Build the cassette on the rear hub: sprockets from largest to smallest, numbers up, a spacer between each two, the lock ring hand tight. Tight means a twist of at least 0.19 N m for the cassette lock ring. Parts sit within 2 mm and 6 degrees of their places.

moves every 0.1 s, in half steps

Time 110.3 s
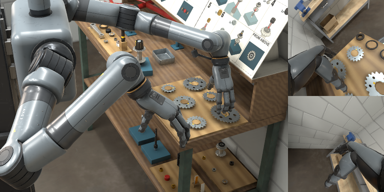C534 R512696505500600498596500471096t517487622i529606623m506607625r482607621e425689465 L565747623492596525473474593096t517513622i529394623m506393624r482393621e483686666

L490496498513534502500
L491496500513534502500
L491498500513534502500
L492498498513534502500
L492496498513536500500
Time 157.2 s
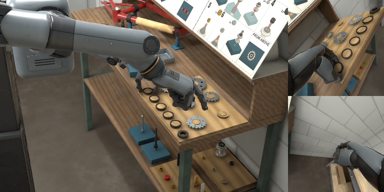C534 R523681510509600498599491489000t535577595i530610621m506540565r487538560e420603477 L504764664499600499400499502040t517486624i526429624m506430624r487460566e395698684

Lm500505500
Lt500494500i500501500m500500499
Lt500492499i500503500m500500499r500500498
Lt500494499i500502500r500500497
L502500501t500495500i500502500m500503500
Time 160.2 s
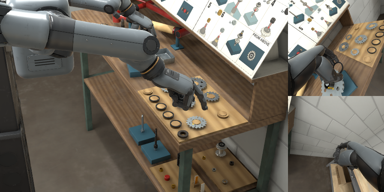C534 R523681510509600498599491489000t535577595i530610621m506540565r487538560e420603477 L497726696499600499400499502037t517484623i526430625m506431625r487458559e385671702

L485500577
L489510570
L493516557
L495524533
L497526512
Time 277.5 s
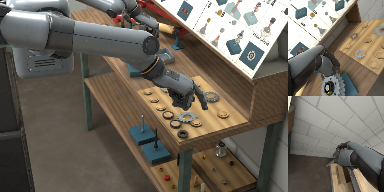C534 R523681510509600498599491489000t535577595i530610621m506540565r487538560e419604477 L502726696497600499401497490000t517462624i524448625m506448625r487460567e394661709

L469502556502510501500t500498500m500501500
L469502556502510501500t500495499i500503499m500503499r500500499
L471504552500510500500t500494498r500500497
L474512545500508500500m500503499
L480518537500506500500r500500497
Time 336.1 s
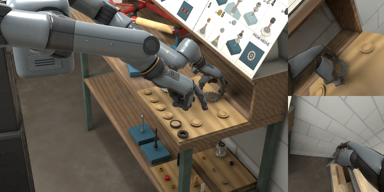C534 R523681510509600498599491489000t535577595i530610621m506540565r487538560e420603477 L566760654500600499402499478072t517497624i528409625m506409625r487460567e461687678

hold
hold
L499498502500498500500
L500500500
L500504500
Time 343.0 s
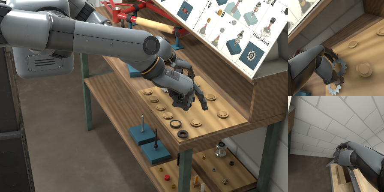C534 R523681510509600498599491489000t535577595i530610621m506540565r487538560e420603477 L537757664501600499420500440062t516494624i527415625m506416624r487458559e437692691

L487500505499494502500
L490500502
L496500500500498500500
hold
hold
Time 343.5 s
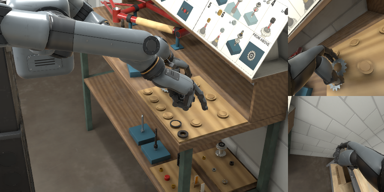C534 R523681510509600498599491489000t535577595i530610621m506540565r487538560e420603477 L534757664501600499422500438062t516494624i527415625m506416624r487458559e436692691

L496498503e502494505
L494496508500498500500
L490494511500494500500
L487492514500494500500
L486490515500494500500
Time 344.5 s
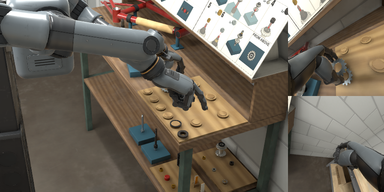C534 R523681510509600498599491489000t535577595i530610621m506540565r487538560e420603476 L528753672500600498429499429062t516494624i527415625m506416624r487458559e430690695

L484486519500492500500t502494500
L482486518502494501500
L482488518502494501500
L485488517500492500500e490488513
L485488517500492500500
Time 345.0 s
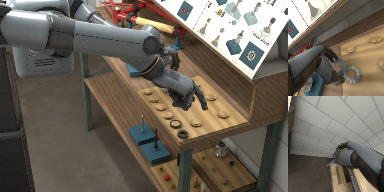C534 R523681510509600498599491489000t535577595i530610621m506540565r487538560e420603477 L524750677501600499434499425062t518494624i527415625m506416624r487458559e426687698

L485486517500494500500
L485484517500494500500t499494500
L485484517499492502500
L485486517499492502500
L485486517500492500500
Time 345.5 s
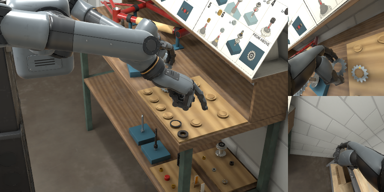C534 R523681510509600498599491489000t535577595i530610621m506540565r487538560e420603477 L520745682500600498440499420062t517494623i527415625m506416624r487458559e423685700

L484486519500492500500
L485486517500494500500
L485486517500494500500
L485486517500492500500
L483484516500492500500
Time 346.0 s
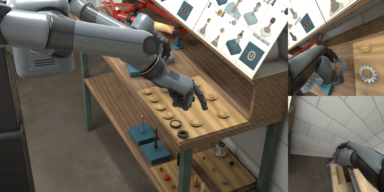C534 R523681510509600498599491489000t535577595i530610621m506540565r487538560e420603477 L516742687501600498445499416062t517494623i527415625m506416624r487458559e419683702

L483484516502494501500
L485484517501494503500
L488482516499494502500
L488480516500494500500
L486480515500494500500e489482510
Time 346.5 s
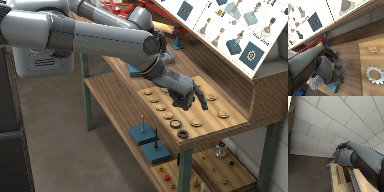C534 R523681510509600498599491489000t535577595i530610621m506540565r487538560e420603477 L512737692500600498450499413062t517494623i527415625m506416624r487458559e415680704

L487480514500494500500
L488480512500494500500
L488480512500494500500
L486482515500494500500
L486482515500494500500
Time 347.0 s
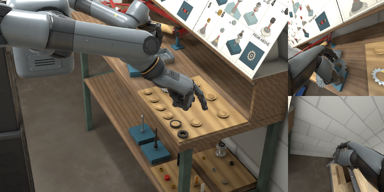C534 R523681510509600498599491489000t535577595i530610621m506540565r487538560e420603476 L509732695501600498455499411062t517494623i527415625m506416624r487458559e412676707

L487482518500492500500
L484486519499492502500
L482490518499492502500
L482494520500492500500
L481498522500492500500e484484506
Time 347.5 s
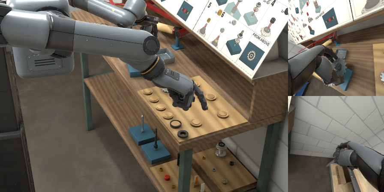C534 R523681510509600498599491489000t535577595i530610621m506540565r487538560e420603476 L504729701500600498462498407062t517494623i527415625m506416624r487458559e408673708

L482500520500492500500
L482500520502492501500
L483500523502492501500
L483500523500492500500
L482500520500492500500
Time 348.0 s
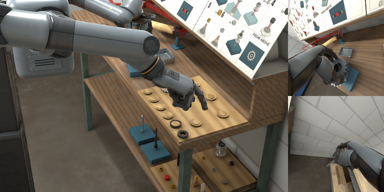C534 R523681510509600498599491489000t535577595i530610621m506540565r487538560e420603476 L499729707501600498470498405062t517494623i527415625m506416624r487458559e404669709

L483498521500490500500
L483500521500490500500
L483502521500492500500
L486506515500494500500
L489510510500496500500
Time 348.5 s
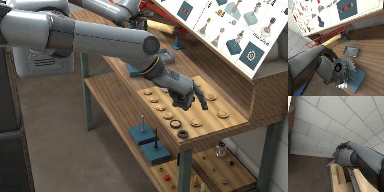C534 R523681510509600498599491489000t535577595i530610621m506540565r487538560e420603476 L495730712501600498477498403062t517494623i527415625m506416624r487458559e401668709

L492510507
L496506505500498500500e499496502
hold
L500502500
L500500500
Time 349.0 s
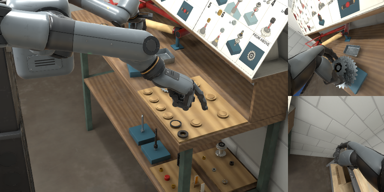C534 R523681510509600498599491489000t535577595i530610621m506540565r487538560e419604477 L494731713501600498478498403062t517494623i527415625m506416624r487458559e400667709

hold
hold
L500500500
L501502498
L501504498
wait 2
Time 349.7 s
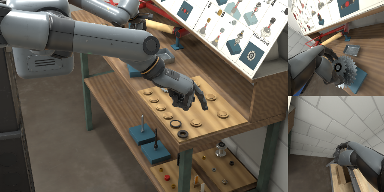C534 R523681510509600498599491489000t535577595i530610621m506540565r487538560e419604477 L494732712501600498478498403062t517494623i527415625m506416624r487458559e400668709

L500500500
L500500500500498500500
hold
L500502500500498500500
hold
hold
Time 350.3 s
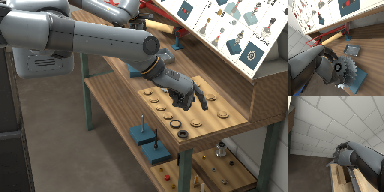C534 R523681510509600498599491489000t535577595i530610621m506540565r487538560e419604477 L494732713501600498479498402062t517494623i527415625m506416624r487458559e401668709

L498500499500502500500
L498500499500504500500
L500500500500504500500
hold
L502502501
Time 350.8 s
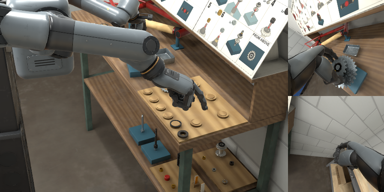C534 R523681510509600498599491489000t535577595i530610621m506540565r487538560e419604477 L494732712501600498477498403062t517494623i527415625m506416624r487458559e400668709

hold
L500500500500498500500
hold
hold
L500500500500498500500
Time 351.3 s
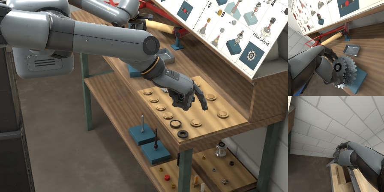C534 R523681510509600498599491489000t535577595i530610621m506540565r487538560e419604477 L494732713501600498478498402062t516494623i527415625m506416624r487458559e400668709

L499500502
L499502502500498500500
hold
L500500500500502500500
L500500500500504500500
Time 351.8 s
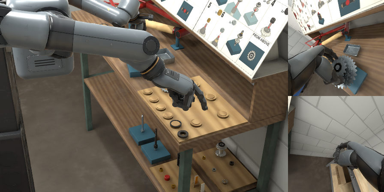C534 R523681510509600498599491489000t535577595i530610621m506540565r487538560e419604477 L494732713501600498479498402062t516494623i527415625m506416624r487458559e400668708

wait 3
Lt500497500i500501500m500502500
Lt500501500i500501500m500501500
L501500498i500499500m500499500
Lt500501500i500498500m500498500
Lt500502500i500497500m500497500
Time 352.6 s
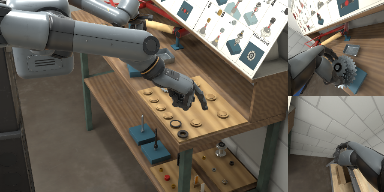C534 R523681510509600498599491489000t535577595i530610621m506540565r487538560e419604477 L494733713501600498478498403064t516496623i527415625m506416624r487458559e400668708

hold
Lt501500500i500498500m500497500r500501503
Lr500501505
Lt500501500i500497500m500496500r500502506
Lt500501500
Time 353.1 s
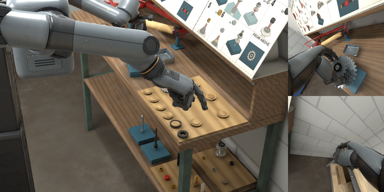C534 R523681510509600498599491489000t535577595i530610621m506540565r487538560e419604477 L494732712501600498478498403069t517497623i527411625m506411624r487459563e400668708

L500498500r500500503
Lr500500502
hold
hold
L500496500
L498490499
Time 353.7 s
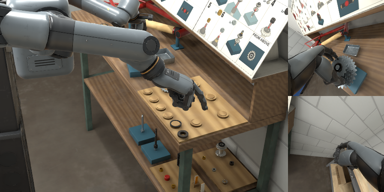C534 R523681510509600498599491489000t535577595i530610621m506540565r487538560e419604477 L494732712501600498478498403072t517497623i528409625m506409624r487460567e400668709

L498482499500502500500
L501478498500508500500
L502478496500512500500
L503480495500512500500
L504486495
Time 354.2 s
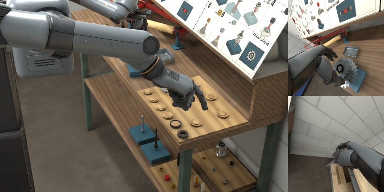C534 R523681510509600498599491489000t535577595i530610621m506540565r487538560e419604477 L495727712501600498471498404072t517497623i528409625m506409624r487460567e399664710

hold
hold
hold
L504500486500506500500e504494502
L509500471500512500500t500499500
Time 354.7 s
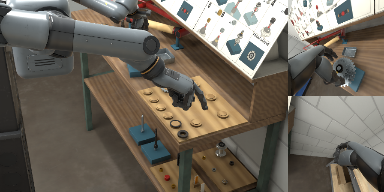C534 R523681510509600498599491489000t535577595i530610621m506540565r487538560e420603476 L495726709501600498467498406072t517497623i528409625m506409624r487460567e399664710

L515502454500516500500
L520504439500522500500t500498500m500501500
L525504428500526500500t500499500i500501500
L526508422500528500500t500499500i500501500
L527512420500528500500m500501500
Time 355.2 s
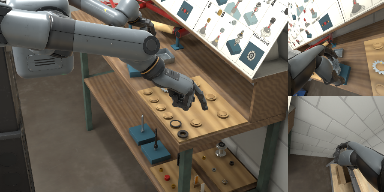C534 R523681510509600498599491489000t535577595i530610621m506540565r487538560e420603476 L501728691500600498447499415070t517496623i527410625m506410624r487460567e404669709

L530514419500528500500t500499500e535530492
L531518420498530499500i500501500m500501500
L531522420498530499500t500499500i500502500m500502500
L529526421498528499500t500499500
L525528423500526500500t500498500i500502500
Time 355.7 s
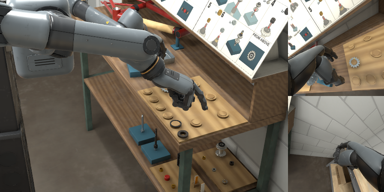C534 R523681510509600498599491489000t535577595i530610621m506540565r487538560e420603476 L509733669499600498426498433067t517495623i527412625m506412624r487460567e414679705

L525530423500528500500i500501500e537530482
L527530424498528499500t500498500
L527530424498526499500t500499500i500501500m500501500
L527528424499528497500t500499500m500500501
L527526424499528497500i500501500m500501500
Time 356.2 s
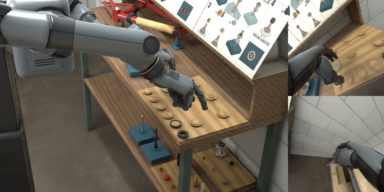C534 R523681510509600498599491489000t535577595i530610621m506540565r487538560e420603477 L515741650499600499412499452064t517493623i527413625m506413624r487460567e424688698

L527524424500528500500t500499500e542518476
L528522422500528500500i500501500m500502500
L530522419498528499500t500499500i500502500m500502500
L527522420498528499500t500499500
L523524424498528499500t500499500i500501500e541512471
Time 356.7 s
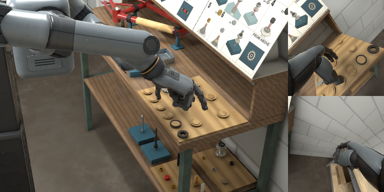C534 R523681510509600498599491489000t535577595i530610621m506540565r487538560e420603476 L523748626499600499402499480061t517492623i527415625m506415624r487460567e436693689

L523528424498528499500t500499500
L524530427500526500500t500498500
L521534437500522500500i500501500m500501500
L517536450498516499500
L511534468498512499500
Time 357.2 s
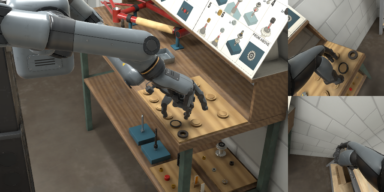C534 R523681510509600498599491489000t535577595i530610621m506540565r487538560e420603476 L528757609499600499400499500058t517491623i527416625m506416624r487460567e446697679

L507528481499508497500e510502487
L502516492
hold
hold
hold
L502504501
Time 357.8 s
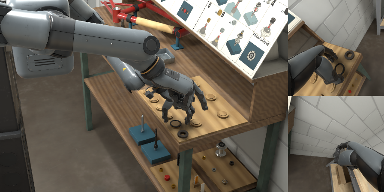C534 R523681510509600498599491489000t535577595i530610621m506540565r487538560e420603476 L529760608500600499400500503058t517491623i527416625m506416624r487460567e447697678

L501510503
L499514502
L499512502
L501510503
L501508503
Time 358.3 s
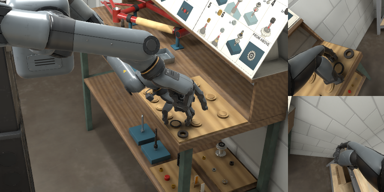C534 R523681510509600498599491489000t535577595i530610621m506540565r487538560e420603476 L529763608500600499400500502058t517491623i527416625m506416624r487460567e447698677

hold
hold
Lt500497500i500503500m500503500
Lt500494500i500505500m500505500
Li500505500m500505500
Lt499495500i500505500m500505500
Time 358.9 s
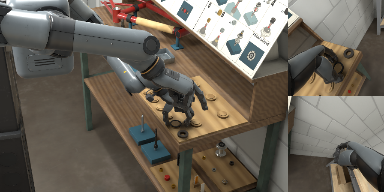C534 R523681510509600498599491489000t535577595i530610621m506540565r487538560e420603476 L529764608500600499400500502049t517486623i527420625m506420625r487460567e447698677

Lt499496500i500505500m500505500
Lt500501500i500505500m500505500
Li500505500m500505500
Li500505500m500505500
Li500505500m500505500
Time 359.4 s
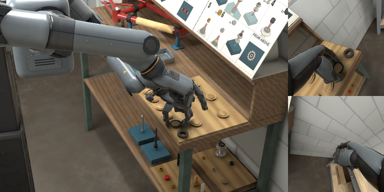C534 R523681510509600498599491489000t535577595i530610621m506540565r487538560e420603476 L529763608500600499400500502042t517486623i526428625m506428625r487460567e447698677

Li500505500m500505500
Li500501500m500505500
Li500499500m500505500
Lt500497500i500501500m500501500
Lt500493500i500504499m500501499r500500499
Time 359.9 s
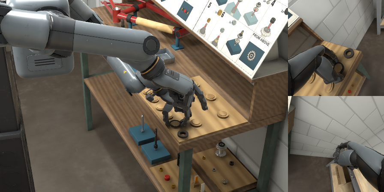C534 R523681510509600498599491489000t535577595i530610621m506540565r487538560e420603476 L529763608500600499400500502040t517487623i526430625m506433625r487460567e447698677

Lr500500497
Lm500502499
Lm500503499r500500497
Lt501494499r500500497
hold
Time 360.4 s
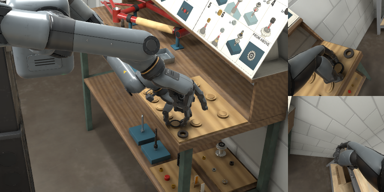C534 R523681510509600498599491489000t535577595i530610621m506540565r487538560e420603476 L529763608500600499400500502038t517486624i526431624m506432624r487460563e447698677

L502500501t501493499r500499498
Lt500493500i500504500
Lr500499498
hold
hold
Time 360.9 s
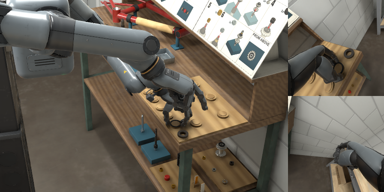C534 R523681510509600498599491489000t535577595i530610621m506540565r487538560e420603476 L529763608500600499400500502038t517486624i526431625m506432624r487459560e447698677

L499498502
L499496502
L500494500t501492499m500504499
L500490500
L500488500r500499499
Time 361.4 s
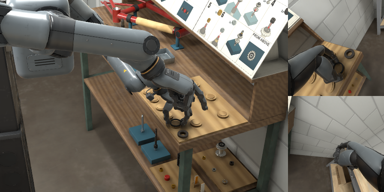C534 R523681510509600498599491489000t535577595i530610621m506540565r487538560e420603476 L529762609500600499400500502037t517486624i526431625m506433625r487459559e447697677

L500488500
L500492500
Li500505499
hold
hold
L498496504
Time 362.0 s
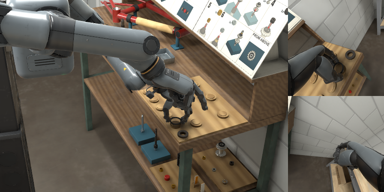C534 R523681510509600498599491489000t535577595i530610621m506540565r487538560e420603476 L529760609500600499400500502037t517486624i525431625m506433625r487458558e447697678

L498492510
L493488519
L492486525
L491488529499500502500
L486492533
